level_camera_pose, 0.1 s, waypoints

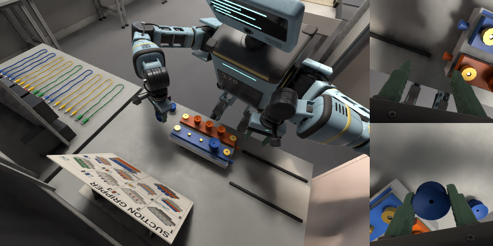R -85 594 455, -2 100 1, -60 -2 80, 44. L 290 564 325, -1 100 0, -93 0 36, 56. Base. Camera 729, 3 82 58, 100 -3 0
R479649364498600501440498580044 L572641331499600500407500536056 B500500500

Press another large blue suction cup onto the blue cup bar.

R494645354498600500434499576035 L577643331500600501407500536056
